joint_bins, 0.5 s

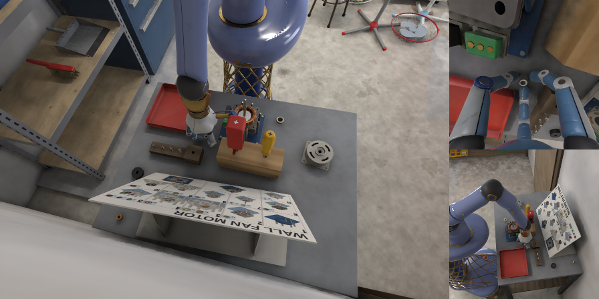R joints 4 45 -2 116 4 19 4, 465 -36 20, 0 0 -100, 97 -23 0, 24, tips 0 -20 147, 17 10 146, -18 10 147. Torso joints 594. Base. Camera 800 142 688, -41 -14 -90, -23 97 -5

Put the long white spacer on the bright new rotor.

128 128 128 128 128 128 128 21 128 133 128 125 126 128 133 125 129 128 128 128 128
